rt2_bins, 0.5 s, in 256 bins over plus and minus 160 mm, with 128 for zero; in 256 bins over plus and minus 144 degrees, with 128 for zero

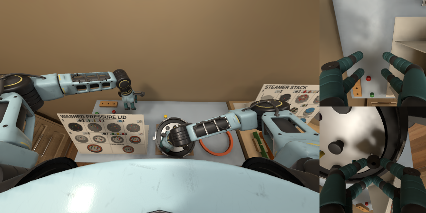R 245 -31 109, 10 21 -97, -90 44 0, 20, tips 18 -16 131, 19 20 131, -19 6 128, -19 -8 128. L 460 171 156, 0 0 -100, -100 3 0, 34, tips 18 25 131, 19 -25 131, -19 -25 131, -19 25 131. Base. Head 0 60. Camera 120 0 730, 49 0 -87, 0 -100 0

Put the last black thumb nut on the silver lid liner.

0 130 127 121 128 128 128 244 128 128 128 128 128 128 128 128 128 128 128 128 128 128 128 128 128 128 178 128 128 128 128 128 128 128 128 128 128 128 128 128 128 128 128 128
